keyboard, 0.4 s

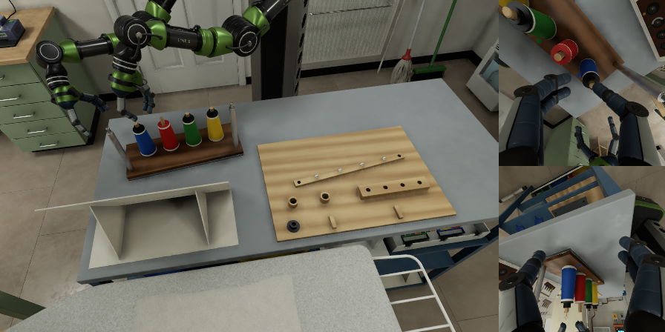R -570 719 759, 42 91 -6, 13 1 99, 110, tips 0 -65 146, 12 62 147, -12 63 147. L -358 617 680, 1 100 -2, -61 0 -79, 31, tips 0 25 145, 12 -24 146, -12 -24 146. Base. Camera 813, -3 80 60, 100 4 0

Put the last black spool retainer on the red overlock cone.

L> d68 w24 i1 q6 j1
